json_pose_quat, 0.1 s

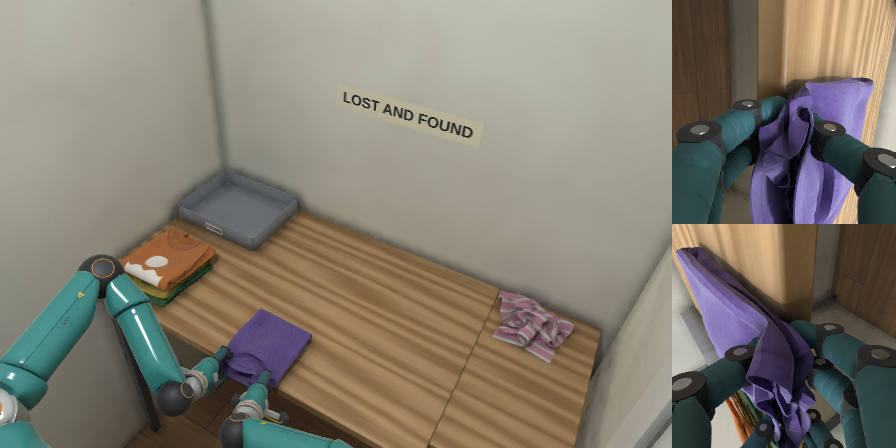R 542 14 809, 74 40 -54, -57 -5 -82, 6, tips 0 -15 146, 12 10 147, -12 6 147. L 532 128 810, 79 23 -56, 57 4 82, 7, tips 0 17 147, 12 -5 147, -12 -8 147. Base. Camera 22 -505 1885, 65 42 -63, 57 -82 4
{"right": {"position": [0.542, 0.014, 0.809], "rotation": [0.437, -0.696, 0.536, -0.197], "gripper": 0.006, "thumb": [0.000, -0.015, 0.146], "index": [0.012, 0.010, 0.147], "middle": [-0.012, 0.006, 0.147]}, "left": {"position": [0.532, 0.128, 0.810], "rotation": [0.256, 0.572, 0.675, 0.390], "gripper": 0.007, "thumb": [0.000, 0.017, 0.147], "index": [0.012, -0.005, 0.147], "middle": [-0.012, -0.008, 0.147]}, "base": [0.000, 0.000, 0.000]}

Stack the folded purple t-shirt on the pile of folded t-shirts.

{"right": {"position": [0.542, 0.014, 0.810], "gripper": 0.000, "thumb": [0.000, -0.007, 0.144], "index": [0.012, 0.006, 0.146], "middle": [-0.012, 0.001, 0.145]}, "left": {"position": [0.533, 0.129, 0.810], "rotation": [0.255, 0.572, 0.675, 0.390], "gripper": 0.000, "thumb": [0.000, 0.006, 0.143], "index": [0.012, 0.000, 0.145], "middle": [-0.012, -0.001, 0.145]}}
